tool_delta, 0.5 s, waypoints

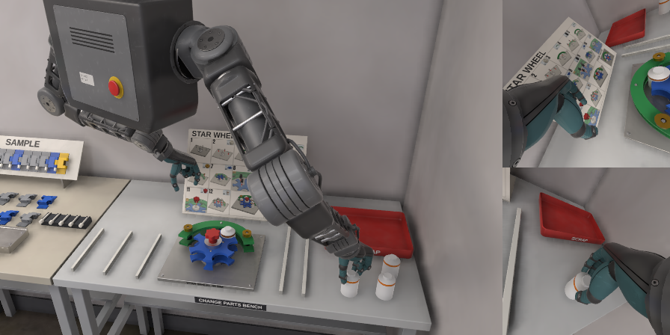R 268 808 889, 0 100 0, 75 0 67, 40, tips 15 17 125, 24 72 126, 6 73 125, -10 40 66. L -215 719 1215, 0 100 0, -84 0 -54, 34, tips 15 -13 125, 15 -81 126, 6 -44 74, -10 -40 66. Base. Camera 860, 0 48 88, 100 0 0

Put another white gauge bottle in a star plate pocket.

R505500469500500498483t501519496i499491498m500491497r500500496 L500500500500500500499t500500500i500500500m500500500r500500500 B500500500
